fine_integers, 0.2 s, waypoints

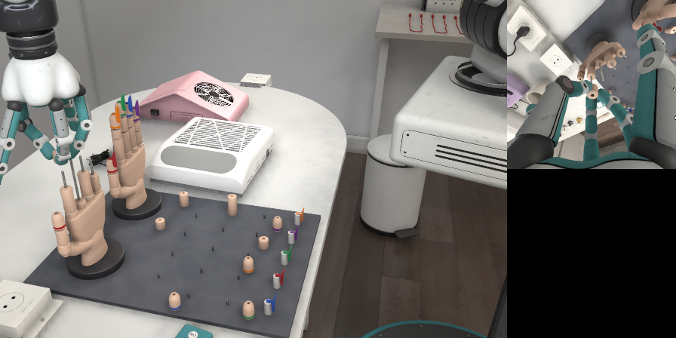R 582 473 239, 0 0 -100, -97 -25 1, 11, tips 0 -12 145, 91 -29 145, 9 12 146, -8 11 146, -97 -32 142. Camera -13 907 598, 44 -74 -50, -86 -51 -1
58222,47274,23925,24765,-19263,-46,1121,0,-1202,14536,9084,-2917,14481,915,1200,14600,-840,1083,14643,-9728,-3153,14181

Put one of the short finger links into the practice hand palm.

58168,47337,23803,24772,-19268,-43,1009,0,1431,12514,9056,-2896,14497,-670,-848,12804,859,-1122,12644,-10004,-3230,13940
